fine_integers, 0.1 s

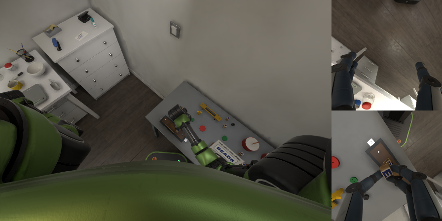R 354 -77 130, -13 10 -99, -30 94 14, 9, tips 0 -16 145, 12 15 147, -12 5 145. L 251 742 262, 0 0 -100, -100 0 0, 126, tips 0 75 145, 12 -74 147, -12 -74 147. Base. Camera 91 7 1029, 39 3 -92, 8 -100 0
35360,-7666,12975,4681,-29819,-1880,870,0,-1575,14522,1151,1536,14694,-1152,475,14487,25075,74194,26211,22195,-22197,-4,12610,0,7518,14543,1152,-7409,14653,-1151,-7409,14653,0,0,0

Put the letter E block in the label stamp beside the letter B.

36848,-4179,11720,7283,-29816,-1397,0,0,-1128,14387,1152,795,14435,-1152,445,14473,25073,74166,26221,22205,-22206,3,12610,0,7520,14542,1152,-7410,14652,-1151,-7410,14652,-2,1,1
